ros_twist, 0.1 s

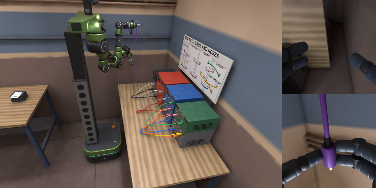R 483 249 789, 64 77 -4, -77 64 0, 14, tips 0 -16 128, 12 16 130, -12 16 130. L 462 432 281, 34 -6 -94, 17 99 0, 60, tips 0 39 138, 12 -38 139, -12 -38 139. Base. Camera 145 -1390 1061, 20 80 -56, 98 -21 4

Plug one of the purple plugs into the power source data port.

right_twist: {linear: {x: 0.000, y: 0.000, z: 0.000}, angular: {x: 0.00, y: 0.00, z: 0.00}}
right_gripper: {position: 0.000}
right_thumb: {thumb_x: 0.000, thumb_y: 0.000, thumb_z: 0.000}
right_index: {index_x: 0.000, index_y: 0.000, index_z: 0.000}
right_middle: {middle_x: 0.000, middle_y: 0.000, middle_z: 0.000}
left_twist: {linear: {x: 0.000, y: 0.000, z: 0.000}, angular: {x: 0.00, y: 0.00, z: 0.00}}
left_gripper: {position: 0.060}
left_thumb: {thumb_x: 0.000, thumb_y: 0.000, thumb_z: 0.000}
left_index: {index_x: 0.000, index_y: 0.000, index_z: 0.000}
left_middle: {middle_x: 0.000, middle_y: 0.000, middle_z: 0.000}
cmd_vel: {linear: {x: 0.000, y: 0.000}, angular: {z: 0.00}}
